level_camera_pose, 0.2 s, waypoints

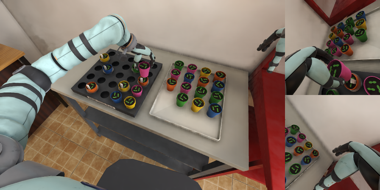R 358 263 317, 0 100 0, 26 0 97, 81, tips 13 -10 103, 18 89 104, 3 89 105. L 0 393 431, 1 100 0, -94 1 -34, 44, tips 13 -11 104, 18 -67 105, 3 -67 105. Base. Head 15 50. Camera 551, -2 81 58, 100 2 0
R590566329500600500526500597081t500500500i500500500m500500500 L500598358501600500406501466044t500500500i500500500m500500500 B500500500 E500500

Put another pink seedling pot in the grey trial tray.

L492598363500600500406500466030t501486498i500510499m501505499
